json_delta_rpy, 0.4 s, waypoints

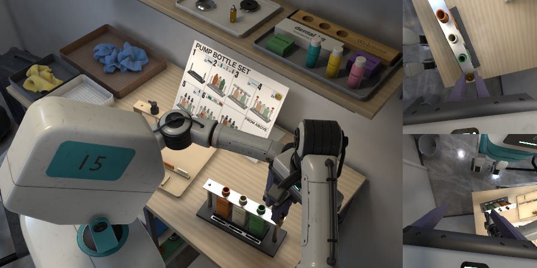R 396 -195 470, 0 0 -100, 0 100 0, 128. L 538 -38 163, 0 1 -100, 99 16 0, 25. Base. Camera 16 -464 1226, 35 57 -74, 84 -54 -1

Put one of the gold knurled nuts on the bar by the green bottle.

{"right": {"position": {"x": -0.5, "y": -0.4, "z": 0.4}}, "left": {"position": {"x": -0.5, "y": -0.8, "z": -8.8}, "grip": 0.14}, "base": {"forward": -0.7, "left": -0.1, "turn_left": 0.0}}
